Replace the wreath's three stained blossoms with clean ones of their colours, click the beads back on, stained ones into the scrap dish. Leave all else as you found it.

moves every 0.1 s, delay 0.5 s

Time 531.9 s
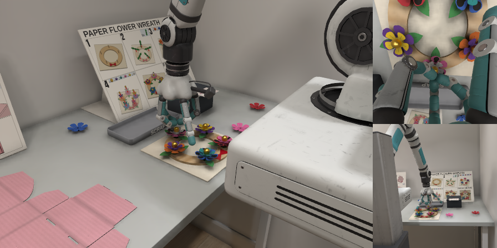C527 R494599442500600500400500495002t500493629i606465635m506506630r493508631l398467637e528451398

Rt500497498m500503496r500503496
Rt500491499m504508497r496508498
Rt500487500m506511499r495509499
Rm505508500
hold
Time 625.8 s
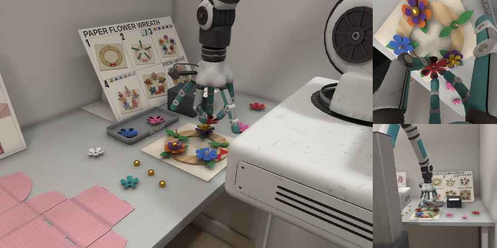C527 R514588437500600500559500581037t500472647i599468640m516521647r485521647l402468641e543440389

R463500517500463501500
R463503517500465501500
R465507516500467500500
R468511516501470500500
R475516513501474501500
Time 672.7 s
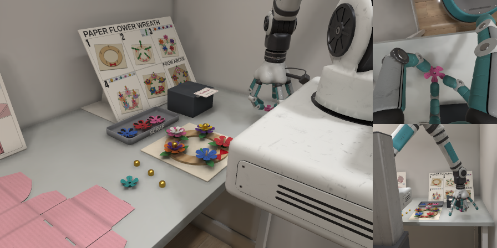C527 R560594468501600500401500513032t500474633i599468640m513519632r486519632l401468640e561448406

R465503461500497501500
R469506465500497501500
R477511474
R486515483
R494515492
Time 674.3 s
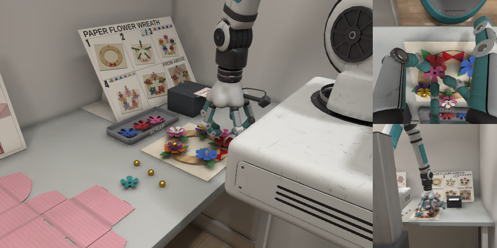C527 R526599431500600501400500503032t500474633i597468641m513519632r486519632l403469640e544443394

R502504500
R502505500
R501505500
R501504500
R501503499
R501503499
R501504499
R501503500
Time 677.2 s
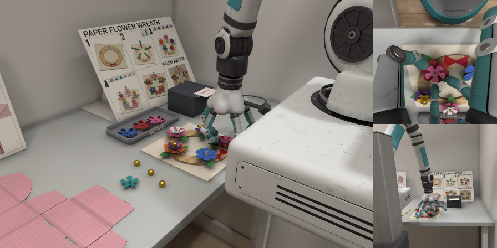C527 R526603431500600501400500503046t500469633i609464633m518525633r482525633l394466635e542445398

R461488472499513500500i502499498l498499498
R456494468500515500500l498500498
R454497467500517500500
R453499467499518501500i501500499
R452500467499518501500l495498495
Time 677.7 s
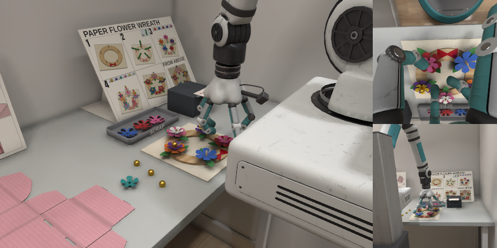C527 R521593426500600501400500509046t500469633i611464631m518525633r482525633l391464633e543439386

R451502467499518501500
R452506466499518501500
R455510467499517501500
R464516474499514501500l498499498
R475521482500511501500
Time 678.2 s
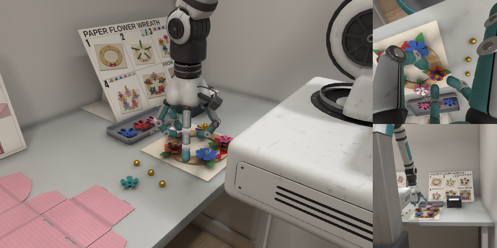C527 R498591411501600501407501536046t500469633i613463629m518525633r482525633l393465634e534439378

R486521490500507501500
R495517496499504501500
R500510499l496499496
hold
hold
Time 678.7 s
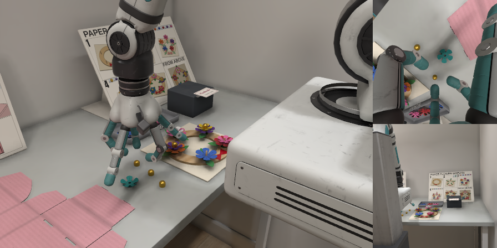C527 R472597392502600500424501565046t500469633i611464631m518525633r482525633l392464633e516447373

Rl494498494
R501501500
R501508499
R502515498l496499496
R502514499
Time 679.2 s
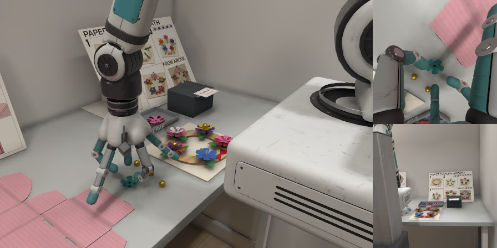C527 R469603390501600500428501569046t500469633i611464631m518525633r482525633l392465633e512450374

R501508500l496499496
hold
R502500500
hold
hold
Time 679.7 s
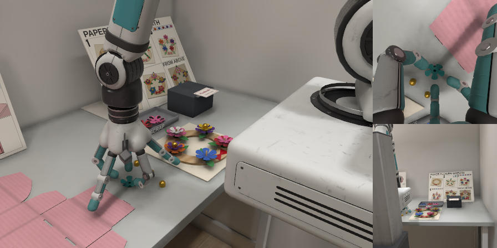C527 R470608390501600500428501569046t500469633i611464631m518525633r482525633l390464632e509452374

R501500501m499498500r501498500l498499498
Rt500504500m497495500r503496500
Rr503496500
Rt500503500m497495500r503496500
Rt500503500m497495500r503496500
Rt500506500m497495500r503496500l498500498
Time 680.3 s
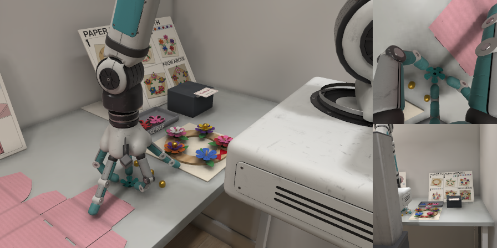C527 R470609390501600500428501569046t500469633i611464631m518525633r482525633l389464631e508454375

Rt500501500m499499499r501499499
Rt500503498i499500500m498498498r502498498l500500499
Ri497501502l502501502
Rt500504498i496501503m498498498r502497498l503501502
Ri498501502m498498499l502501502
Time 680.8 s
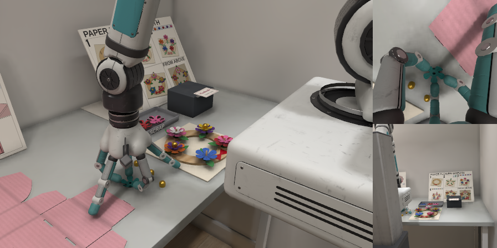C527 R469610390501600500428501569035t500473633i611464631m514520633r485521633l389464631e508454375

R501496500i499500500l502501502
R501491500l504501503
R503483501500501501500l502500502
R507475502500503501500i496501503
R516469507500508500500i494502504l501500500
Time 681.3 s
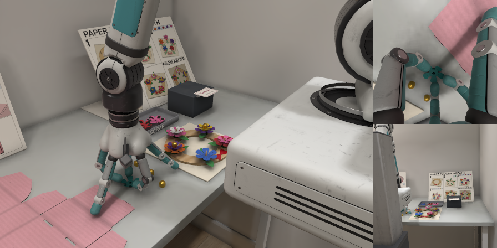C527 R469609390501600500428501569033t500474633i605466636m513518633r486520633l393465634e508454375

R527468514500512500500
R539475521500514500500
R548485525500516499500
R553494527500517499500
R553499528500517500500
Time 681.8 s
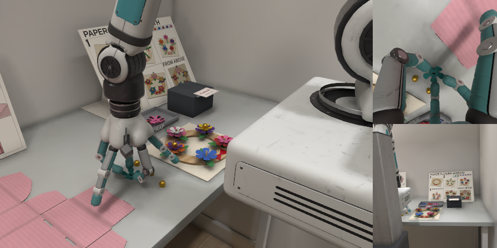C527 R471603390500600500429500570033t500474633i603466637m513518633r486520633l396466637e513449373

R550503527500516500500
R544506524501513499500r501496499l495499496
R533511518501509499500
R522515512501505499500
R511514507
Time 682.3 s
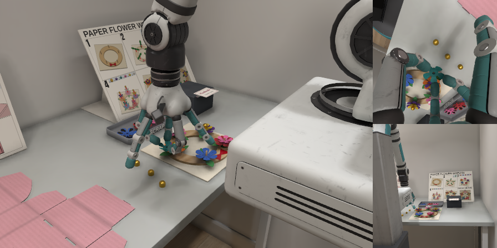C527 R495592403500600499454501589033t500474633i598468640m513518633r486520633l401468641e534438377

R504510503
R501505501500500500500
hold
hold
hold
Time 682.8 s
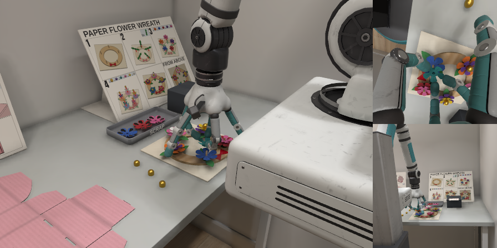C527 R513597413500600499471501596032t500474633i598468640m513518633r485520633l401468641e537440385

R500501500
R499503500
R499504500
R500504500
R501503500
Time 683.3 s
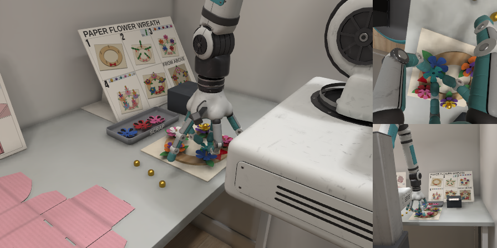C527 R514599414500600500471501596032t500474633i598468640m513518633r485520633l401468641e536441387

R501502500t500504497m500498499
R501503500
R501503500
R500503500
R500503500
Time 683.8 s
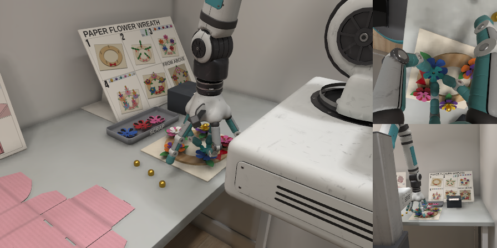C527 R513601414500600500471501596032t500474633i598468640m513518633r485520633l401468641e535442388

R501502500
hold
hold
R501499500t500503498m500499499r501497498l496498497
R501498500t500501500m500499500r500499500l498499499
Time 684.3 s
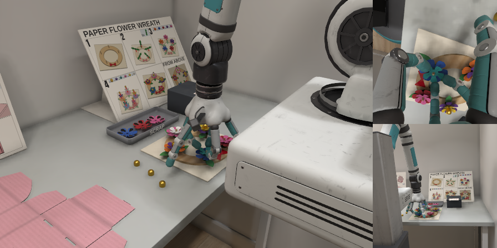C527 R513603414500600499471501596032t500474633i598468640m513518633r486520634l401468641e533444390

Rt500499500m500501500r500501500l500501500
Rr499501500l501501500
Rt500499500m501501500
Rt500498500i503499498m502503500r498502500l497499498
Rt500495500i509497494m505506500r497505500l491497494
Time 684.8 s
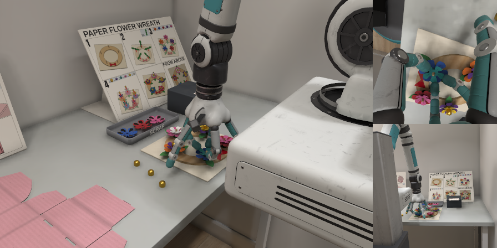C527 R513603414500600500471501596033t500474633i598468640m513518633r486520633l400467640e533444390

Ri510497493l489496492
Rt500498500i510497492r498503499l491497493
Ri507498494l495498495
R501499500i506498495m498498499r502497499l496498496
R501495500t500504500m497495500r503496500
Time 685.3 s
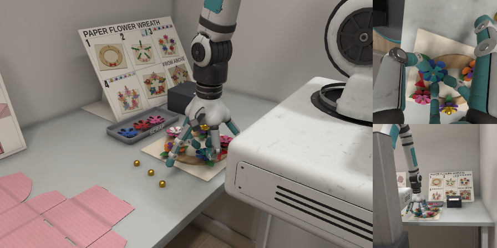C527 R513603414500600500471501596039t500471633i601467638m515521633r484522633l398467638e533444390

R500490499500501500500t500507500r503496500
R496483497500504500500t500509500m497496500r503496500
R489479494500507500500t500506500m496496500r503496500
R476481489500514500500t500501499i499500501m498498499r501498499
R462485484500520500500t500506495i497501503m495493495r504494496l503501503
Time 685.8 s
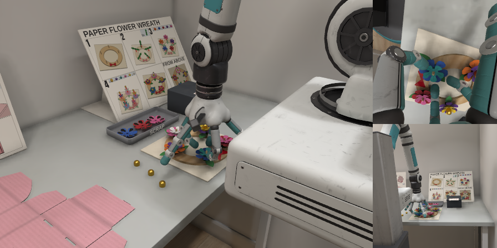C527 R513603414500600500471501596044t500469633i613463629m517524633r483524633l389464631e533444390

R452493479500524500500t500499500i499500500m500499500r500499500l500500499
R449501478500526500500t500504498i499501501m497496498r503496498l501501501
R456512481499526501500t500507496i497501503m496494496r504494496l503501503
R466520486499523501500t500499501i503499497m500500501r500500501l497499497
R482522492499517501500m502503503r498503503
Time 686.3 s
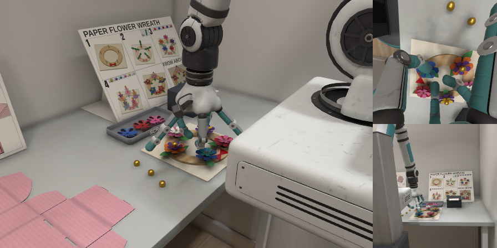C527 R502593409501600500492500600027t500479631i612463630m512517632r487518631l388463630e535439380

R494519497500510501500
R500510500500504501500t500498502
R501503500500501501500i504499496
hold
hold
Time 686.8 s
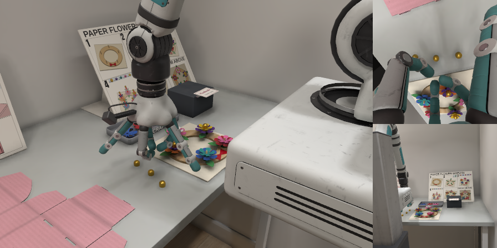C527 R481600401501600499535500594021t500481631i610464632m510514631r489515631l389464631e519446379

R501510500
R501520500
R501518501
R501510501
hold
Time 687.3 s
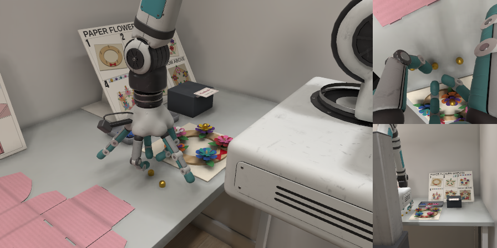C527 R480603400500600500539500592026t500479633i611464631m512516633r488517633l387463629e517448380

R501500500
hold
hold
R502499500t500504500i502499498m498497500r502497500
Rt500505500m497496500r503496500
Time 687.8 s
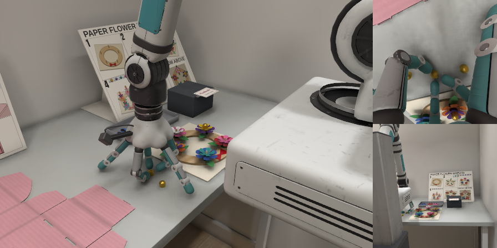C527 R480611401500600500539500592026t500479633i611464631m512516633r488517633l387463629e512453383

Rt500505500m497496500r503496500
Rt500505500m497496500r503496500
Rt500505500m497496500r503496500
Rt500505500m497496500r503496500
Rt500505500m497495500r503496500
Rt500501499m499499499r501499499
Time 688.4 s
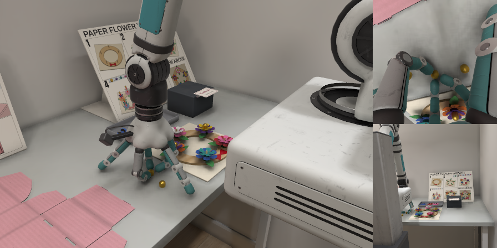C527 R480611401500600500539500592019t500483633i611464631m510514633r489515633l387463629e512453383

Rt500503497i501500499m498497496r502498497l502501502
Rt500504496i498501501m497496495r502497496l506502505
Ri497501503m497496497r503497497
Rt500505497i497501503m497496497r503496497l506502505
R502498500i498501502m497495497l506502505
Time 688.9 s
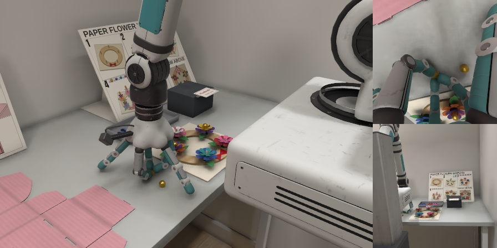C527 R480610401500600500539500592009t500488634i611464631m507510635r492510634l387463629e512453383

R502494500t500506496i497501502m496495496l506502505
R502487501500498500500i496501503r504495496l506502504
R504479501500495500500t500507495i496501503m496494495l506502504
R510472503500490500500i494502504l506502504
R520466507500483500500l507502504
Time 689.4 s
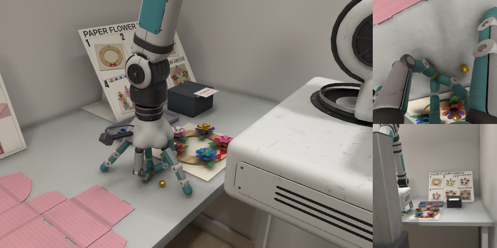C527 R481610400500600500539500592009t500488633i606465635m507510633r492510633l394466635e512453383

R532468513500477500500l507502504
R545479518500474500500i496501502
R550492521500474500500i496501502l505502502
R549500521500476499500
R541507517500480499500i496501502
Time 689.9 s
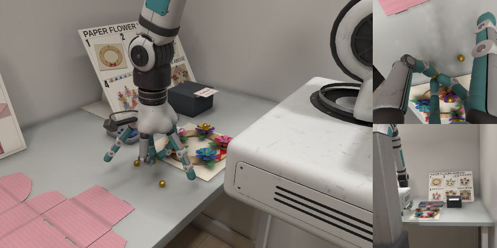C527 R485598402500600500523500597009t500488633i599468640m507510633r492510633l403469641e523444378

R529513511500487499500
R517515506500493499500i496501502
R507513503
R502508501
R501503500i498501501
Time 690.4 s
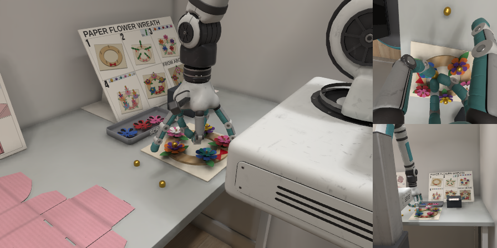C527 R507593412500600499481500598009t500488633i594469643m507510633r492510633l411471645e537438380

hold
hold
R500501500
R500503500
R500505501
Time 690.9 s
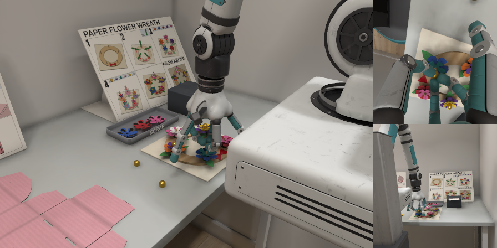C527 R514600414501600499472501596009t500488633i590470645m507510633r492510633l411471645e536441387

R500505501
R501505500
R501499500
R501499500
hold
hold
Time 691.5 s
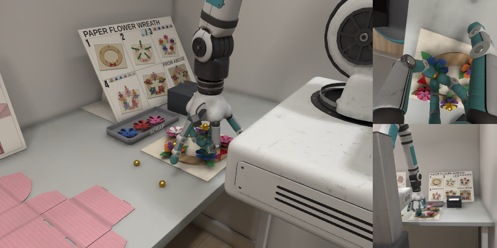C527 R513601414501600499472501596009t500488633i589471645m507510633r492510633l411471645e534443389

hold
hold
hold
hold
R501498500501500501500
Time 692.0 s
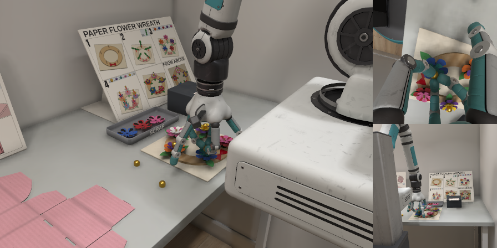C527 R513602414501600499472501596009t500488633i589471645m507510633r492510633l411471645e534443389

hold
R502499499
R502502499
R501504500r505496496
R501503500
hold
R501500500
hold
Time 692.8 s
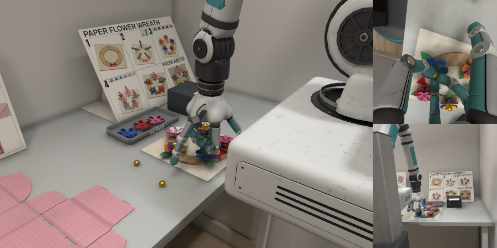C527 R514602414500600500472500596009t500488633i589471645m507510633r492510633l411471645e535443388

hold
R501501500
R500503500
R500504500
R500505501
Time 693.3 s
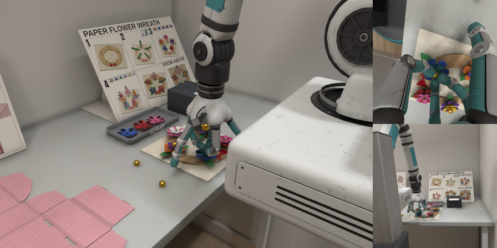C527 R513603414500600500472500596009t500488633i589471645m507510633r492510633l411471645e534443389

R500505501
hold
hold
R500502501t500504497m498496497r503497498
R500500501t500501500m499499500r501499500
R500499501t500499500m500501500r500501500
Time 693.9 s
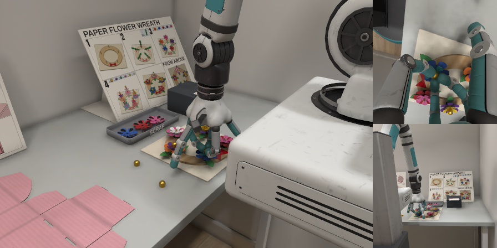C527 R513603414500600500472500596009t500488632i589471645m507510633r492510633l411471645e533444390

hold
Rt500499500m501501500r499501500
R501500500t500499500m501502500r499501500
Rt500496500i502500499m503503500r498503500l498499499
hold
hold
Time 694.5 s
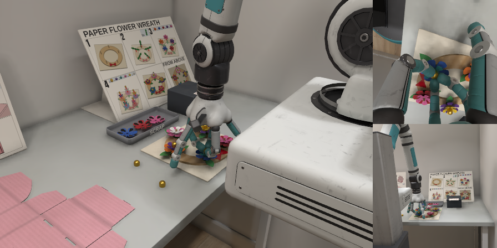C527 R513603414500600500472500596011t500486632i589471645m507511633r492511633l411471645e534444390

Ri506498497m501502500l494498497
hold
hold
hold
R501495500t500497500i505498497m502503500r498503500l495498497
R500490499i511496493m503504500l490497494
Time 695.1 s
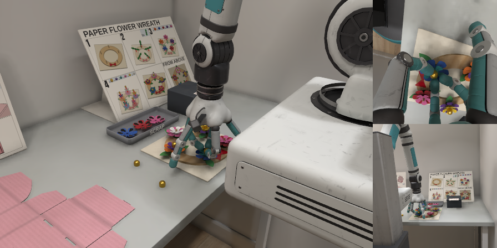C527 R513603414500600500472500596018t500483632i591471644m510513633r490514633l409470644e533444390

R497483496500499500500t500497500i511496492m502502500l489496492
R492478491500498500500i509497493l489497492
R481479480500497500500i507498493l492497493
R470484469500496500500i506498495
R463493463500494500500l497499497
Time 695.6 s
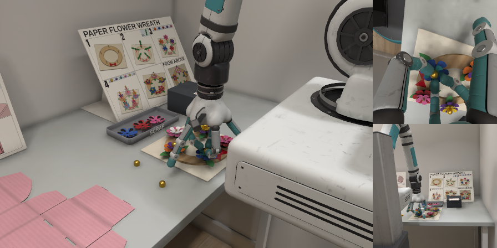C527 R513602414500600500472500596022t500481632i598468641m511516632r489515633l402468640e535443388

R461503461500494501500
R466513466499494501500
R475520474499495500500
R486522484499497500500
R494520493499498501500
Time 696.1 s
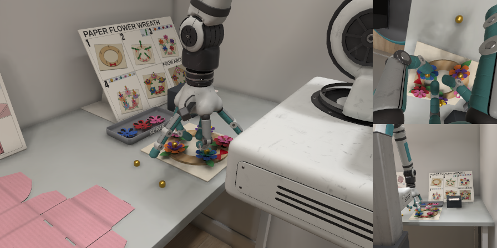C527 R502593404500600501466499594026t500479632i612464630m513517633r488517633l389464630e535438375

R499512498
hold
hold
hold
R501511502
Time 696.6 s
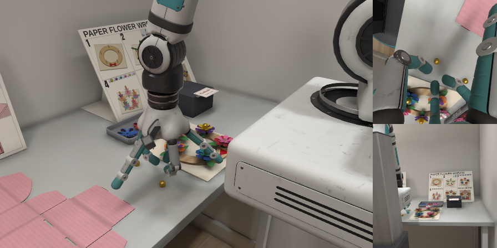C527 R488600390501600501459499591026t500479632i612464630m513517633r488517633l387463629e522443373

R501520504
R501517504
R501509501
R501503500
hold
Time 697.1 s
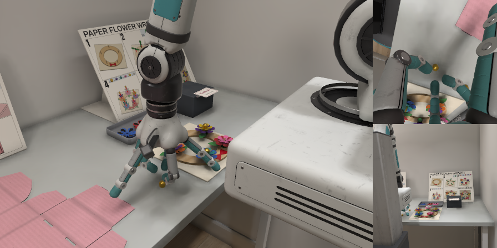C527 R488603389500600500458500591026t500479632i612464630m513517633r488517633l387463629e519445374

hold
Rt500503500m498497500r502497500
R502499500t500505500m497496500r503496500
Rm497496500r503496500
Rt500504500m497496500r503496500
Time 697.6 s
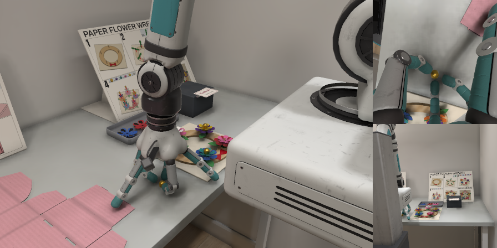C527 R488611390500600500458500591026t500479632i612464630m513517633r488517633l387463629e513450378

R501500500t500504501m497496500r503496500
Rt500504501m497496500r503496500
Rt500505500m497496500r503495500
Rt500501499m499499499r501499499
Rt500503497i499500500m498498497r502497497l502501502
